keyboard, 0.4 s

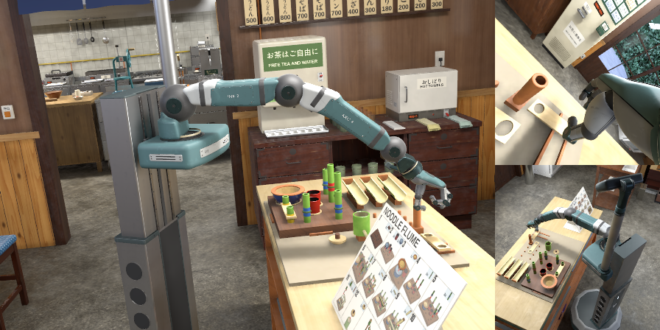R 520 619 1521, 3 99 -14, 100 -2 5, 26, tips 16 18 106, 16 75 108, 6 44 74. Base. Camera 736, -2 27 96, 100 8 0

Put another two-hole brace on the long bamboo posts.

> f42
